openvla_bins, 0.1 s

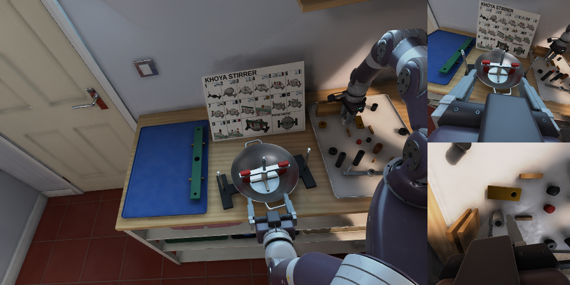R 573 -108 1075, 17 57 80, 18 78 -60, 34. L 159 173 727, 2 -51 86, 98 -14 -11, 94. Base. Camera 937, -18 -57 -80

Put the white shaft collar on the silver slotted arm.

129 129 130 128 128 128 92 128 128 128 128 128 128 255 128 128 128
